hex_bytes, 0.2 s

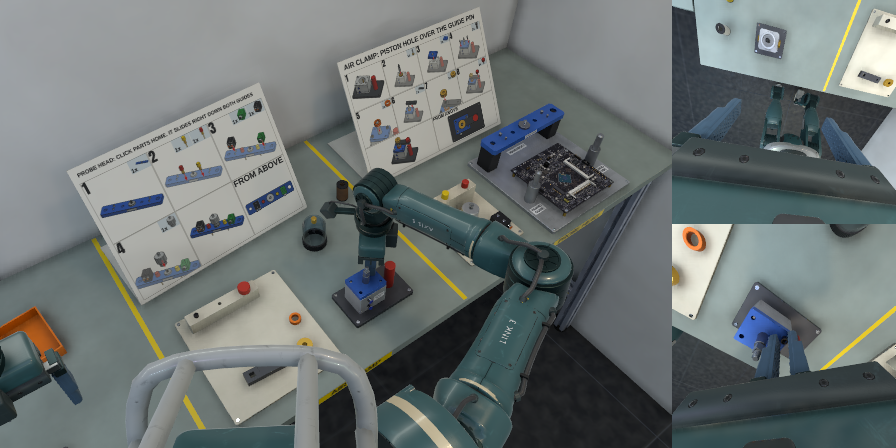R 68 927 694, 0 100 0, 9 0 100, 13. L -359 659 271, 0 100 0, 82 0 57, 110. Base. Camera 1860, 0 76 65, 100 0 0

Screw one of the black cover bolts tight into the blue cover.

8037FF7E57FE7FE2B3E23800800800800800800000800800800
